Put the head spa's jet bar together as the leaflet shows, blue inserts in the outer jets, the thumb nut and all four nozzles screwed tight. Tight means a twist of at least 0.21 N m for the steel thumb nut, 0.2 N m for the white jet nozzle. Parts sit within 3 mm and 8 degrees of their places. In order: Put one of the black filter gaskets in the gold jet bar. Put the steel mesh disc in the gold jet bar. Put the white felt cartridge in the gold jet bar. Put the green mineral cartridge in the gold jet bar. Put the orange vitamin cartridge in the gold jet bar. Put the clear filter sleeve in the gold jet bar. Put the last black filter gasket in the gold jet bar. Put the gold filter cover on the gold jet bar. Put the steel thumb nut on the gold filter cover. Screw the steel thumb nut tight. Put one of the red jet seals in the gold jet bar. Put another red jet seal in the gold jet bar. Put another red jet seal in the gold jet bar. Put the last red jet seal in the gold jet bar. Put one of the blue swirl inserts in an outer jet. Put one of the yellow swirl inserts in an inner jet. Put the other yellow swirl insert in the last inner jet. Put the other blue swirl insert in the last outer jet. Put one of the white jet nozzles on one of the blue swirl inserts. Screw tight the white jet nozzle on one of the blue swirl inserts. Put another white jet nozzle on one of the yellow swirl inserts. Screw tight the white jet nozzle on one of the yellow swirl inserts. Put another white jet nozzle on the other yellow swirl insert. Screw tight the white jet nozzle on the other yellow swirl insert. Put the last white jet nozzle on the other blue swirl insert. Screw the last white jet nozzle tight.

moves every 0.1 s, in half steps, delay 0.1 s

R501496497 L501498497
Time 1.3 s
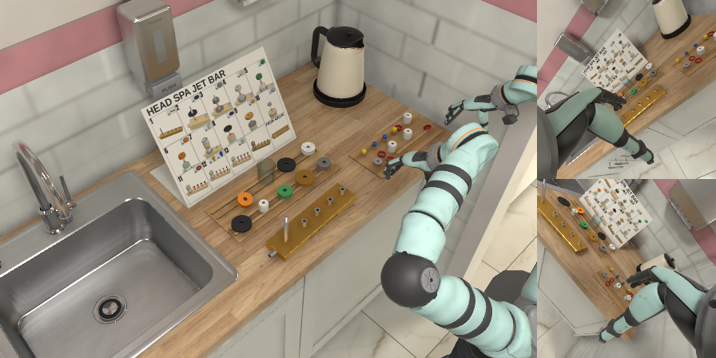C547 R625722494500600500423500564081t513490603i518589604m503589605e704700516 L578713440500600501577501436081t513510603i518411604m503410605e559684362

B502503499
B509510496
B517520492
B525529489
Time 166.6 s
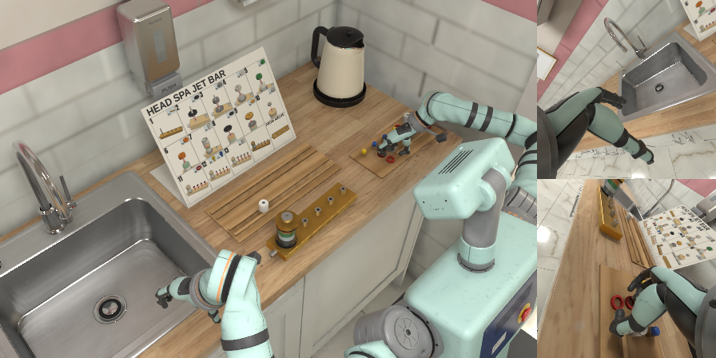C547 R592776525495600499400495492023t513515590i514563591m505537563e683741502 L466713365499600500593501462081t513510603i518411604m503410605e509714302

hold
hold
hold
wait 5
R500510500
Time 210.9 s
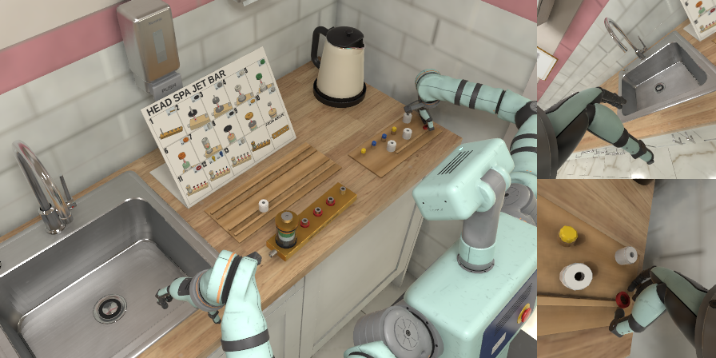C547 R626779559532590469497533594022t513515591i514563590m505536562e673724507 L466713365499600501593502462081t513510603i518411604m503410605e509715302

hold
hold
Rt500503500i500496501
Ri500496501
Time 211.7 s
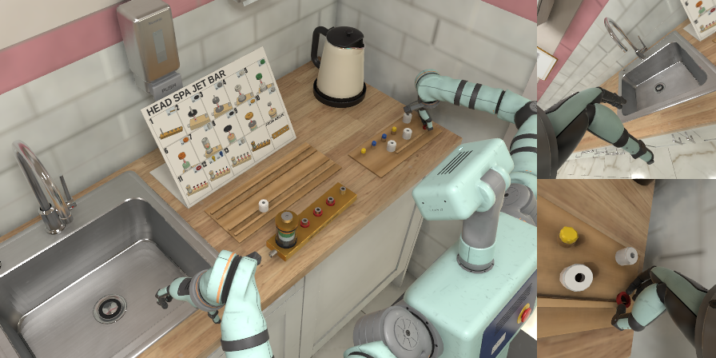C547 R626779559532590470497533594011t514522591i515555591m505536562e673725507 L466713365499600500593501462081t513510603i518411604m503410605e509715302

Rt500500499i500499500m500500499
R503504496m500500498
Rt500502499
R502504495m500500498
Rm500500498
Ri500498500
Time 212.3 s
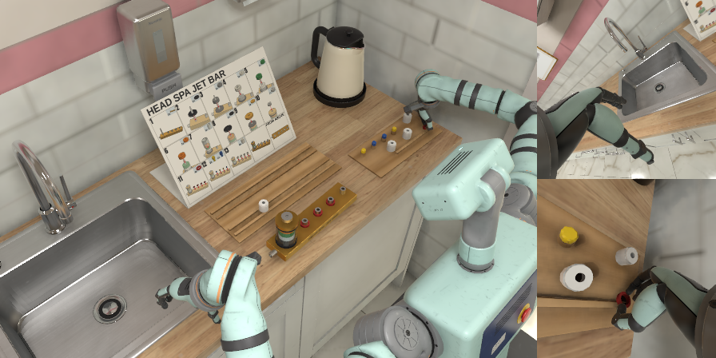C547 R626779559532590470497533594011t514523590i515555591m505537560e673724507 L466713365499600500593501462081t513510603i518411604m503410605e509715302

hold
hold
R503494496
R503482496
R501470497
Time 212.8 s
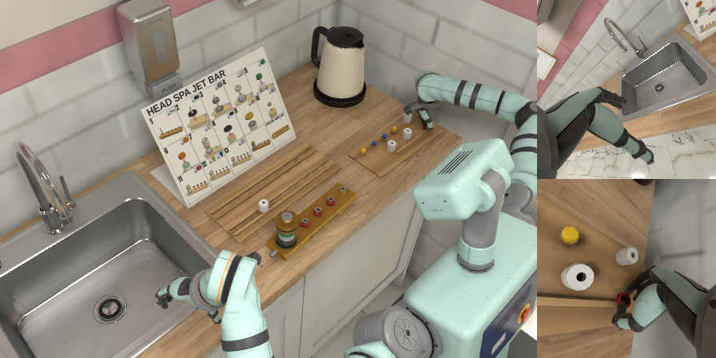C547 R626779559532590469497533594010t514523590i514555591m505537559e673724507 L466713365499600500593501462081t513510603i518411604m503410605e509715302

R498464492
R486466478500492504500
R470468464503484510500
R456470451505476513500
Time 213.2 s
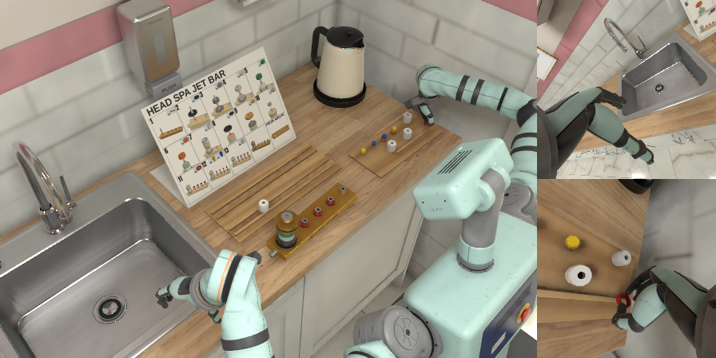C547 R623772556531591471492533594010t514523590i514555592m505537559e675721505 L466713365499600500593501462081t513510603i518411604m503410605e509715302

R447470443504470516500
R441472439505468518500
R437472437505468518500
R437474437505468518500
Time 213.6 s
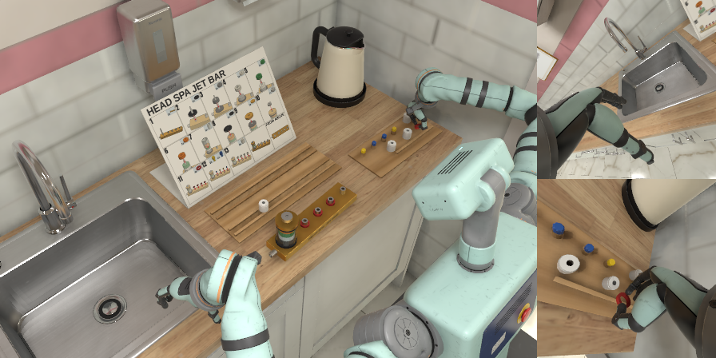C547 R613767546526594481471527592010t514523590i514555592m505537559e677719504 L466713365499600500593501462081t513510603i518411604m503410605e509715302

R440478438505468518500
R440480438504468519500
R439482436504468519500
R439486436505468518500
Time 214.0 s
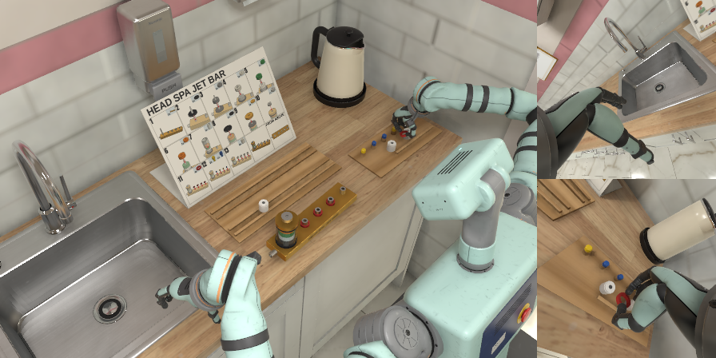C547 R598762532518598491446517582010t514523590i514555592m505537559e677718504 L466713365499600500593501462081t513510603i518411604m503410605e509715302

R439488436505468518500
R438490439504466519500
R439492440504466519500
R438496439506468519500t500501500i500497499
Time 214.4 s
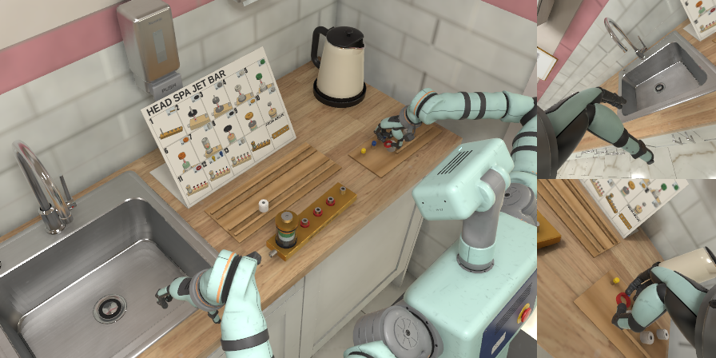C547 R584760519506600498426506567010t514523590i514555592m505537559e673720506 L466713365499600500593501462081t513510603i518411604m503410605e509715302

R437498437506468519500
R440500438505466518500
R441504437505466518500
R440506438506468519500
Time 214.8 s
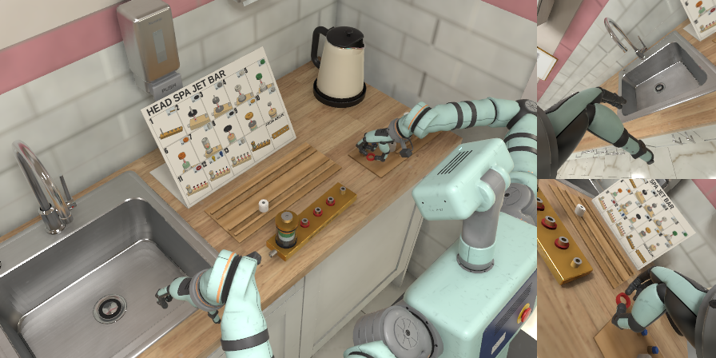C547 R569760506493600503412493546010t514523591i515554592m505537559e665726510 L466713365499600500593501462081t513510603i518411604m503410605e509715302

R439506440505468520500e451538514
R449508451504470516500
R463510463503476514500
R475510473501486511500
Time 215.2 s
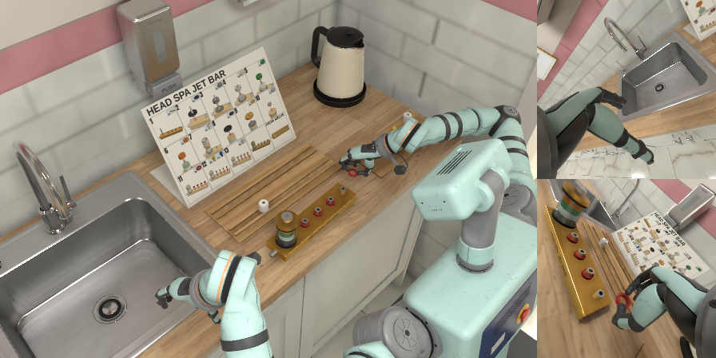C547 R556762493480598504405480524010t514523591i515554592m505537559e656733513 L466713365499600500593501462081t513510603i518411604m503410605e509715302

R485510481500494504500
R491514489
R497518495
hold
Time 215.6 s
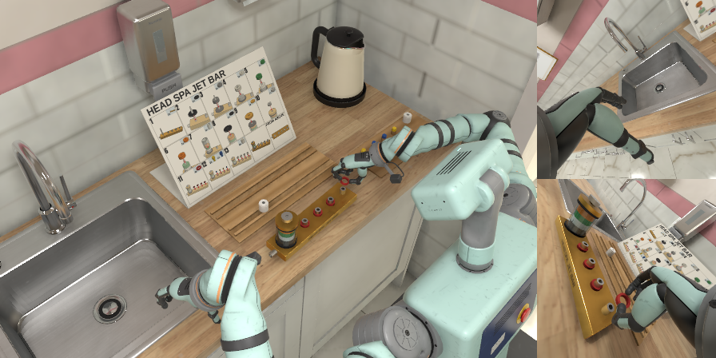C547 R551765489476597503405475517010t514523591i515554592m505537559e652738514 L466713365499600500593502462081t513510603i518411604m503410605e509715302

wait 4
R503498501
hold
R504498500
hold
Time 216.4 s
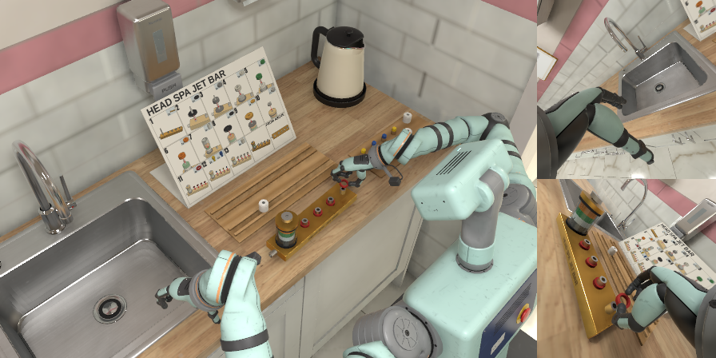C547 R551767489475597503405475517010t514523591i515554592m505537559e652739514 L466713365499600500593501462081t513510603i518411604m503410605e509715302

hold
hold
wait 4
R503504501493498504500
R504510500486498508500
